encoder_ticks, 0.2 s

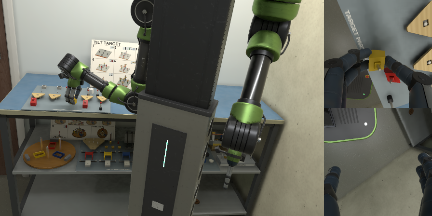R joints 0 -47 123 0 -104 0, 128 -220 758, 21 0 -98, 98 0 21, 126, tips 0 -75 146, 12 74 147, -12 74 147. L joints 98 -4 117 46 -101 100, 115 604 905, 7 16 -98, 99 11 9, 19, tips 0 17 145, 12 -19 147, -12 -18 147. Torso joints 653. Base. Camera -948 -214 1509, 86 28 -42, 36 -93 12
2046,1509,3446,2048,869,2049,126,0,-75,146,12,74,147,-12,74,147,3167,2004,3382,2575,900,3183,19,0,17,145,12,-19,147,-12,-18,147,653,0,0,2048

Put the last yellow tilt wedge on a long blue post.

2046,1509,3446,2048,869,2048,126,0,-75,146,12,74,147,-12,74,147,3190,1947,3446,2646,940,3079,4,0,6,141,12,-9,144,-12,-8,143,653,0,0,2048
